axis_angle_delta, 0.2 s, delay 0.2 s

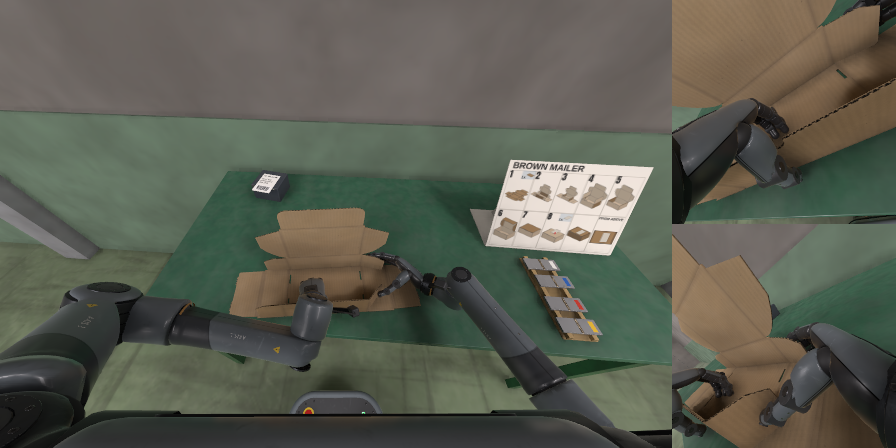R 463 -125 42, -11 93 -34, 99 14 5, 96, tips 17 -12 121, 30 110 121, 6 104 124, -19 113 117. L 386 50 19, -2 -1 -100, -98 -21 2, 59, tips 17 -8 123, 27 -82 124, 6 -84 124, -15 -78 121. Base. Head 0 49. Camera 125 1 667, 66 0 -75, 0 -100 0

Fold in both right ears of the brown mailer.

right position: -0.6 -0.7 -0.1; rotation: -0.02 -0.08 -1.00 1.8; thumb: 0.0 0.3 0.1; index: 0.0 -0.2 0.1; middle: 0.0 -0.5 0.1; ring: 0.0 0.0 0.0
left position: -0.1 -0.1 -1.0; rotation: -0.11 0.97 -0.20 2.0; gripper: 5.8; thumb: 0.0 -0.1 0.0; index: 0.0 0.0 0.1; middle: 0.0 0.1 0.1; ring: 0.0 0.0 0.0
base: 0.0 0.0 0.0
head: -0.2 0.1
